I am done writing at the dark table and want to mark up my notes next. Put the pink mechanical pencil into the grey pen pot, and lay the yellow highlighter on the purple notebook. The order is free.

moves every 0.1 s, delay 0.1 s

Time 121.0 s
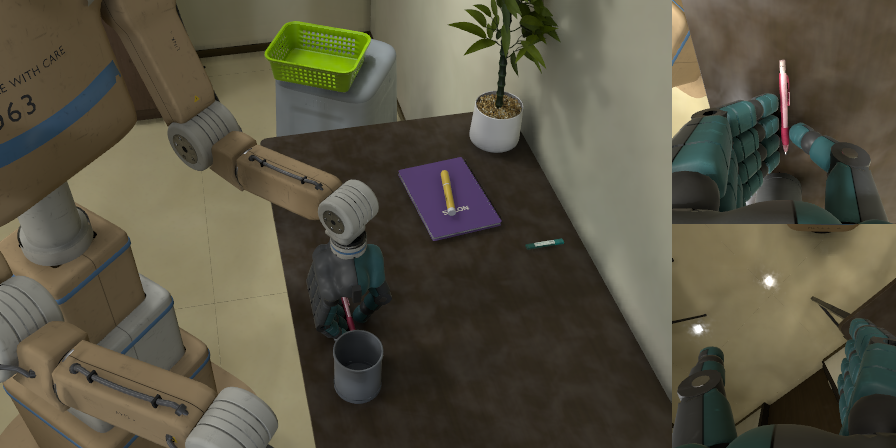C546 R471746348500600500557500582156t500404681i543593684m514593684r486593684l457593684e399687389 L502782465500600500598500518011t500520680i543484684m514484684r486484684l457484684e438720518

L499502501t500496500i500506500m500506500r500506500l500506500
Lt500496500i500505500m500505500r500505500l500505500
Lt500496500i500505500m500505500r500505500l500505500
Lt500497499i500502499m500502499r500502499l500502499
Lt500496498
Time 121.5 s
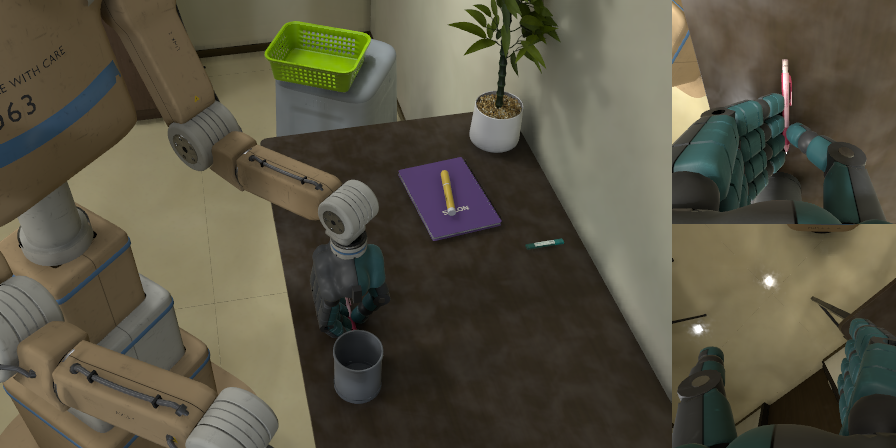C546 R471746348499600500557500582156t500404681i543593684m514593684r486593684l457593684e399687389 L502782464501600500598499518001t500517680i543491684m514491684r486491684l457491684e438720518

Lt500495498i500502499m500502499r500502499l500502499
hold
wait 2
L498502502
L498502503
L497502505
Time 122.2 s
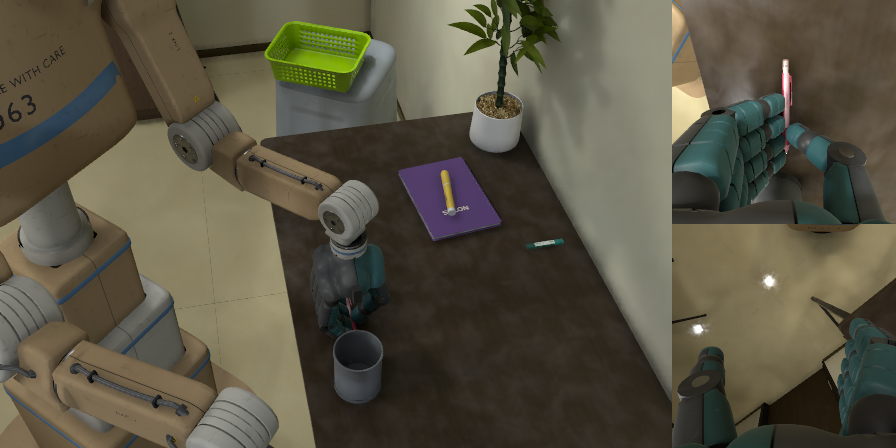C546 R471746348499600500557500582156t500404681i543593684m514593684r486593684l457593684e399687389 L502782464501600500598499518000t500516680i543491683m514491683r486491683l457491683e438720518

L496502507
L495502510
L495502513
L494502514
L494502515
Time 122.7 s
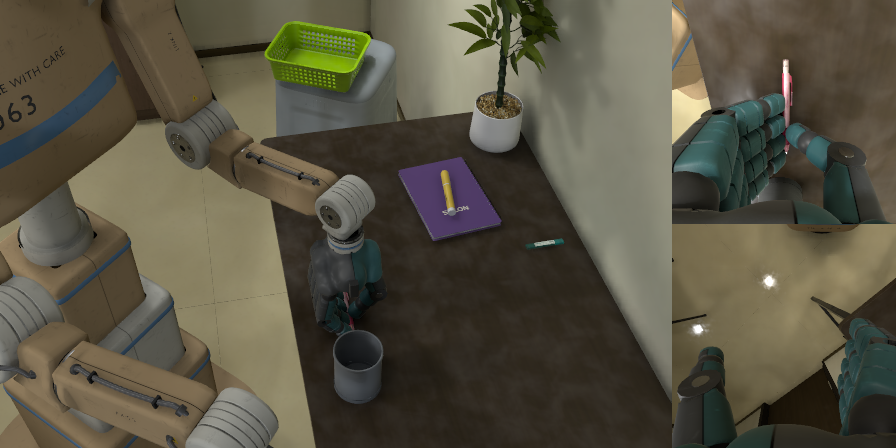C546 R471746348499600500557500582156t500404681i543593684m514593684r486593684l457593684e399687389 L501782468501600500598499518000t500516680i543491683m514491683r486491683l457491683e436721520

L493502517
L492502519
L491502521
L491501523
L490501524
